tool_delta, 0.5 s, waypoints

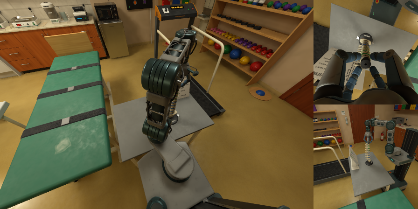R 131 443 515, 0 100 0, -100 0 10, 41, tips 0 -30 158, 30 0 158, 0 30 157, -30 0 158. Base. Head -22 52. Camera 858, 0 78 62, 100 0 0

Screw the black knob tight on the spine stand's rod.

R500500499501501395500t500500500i501500499m500500500r500500500 B500500500
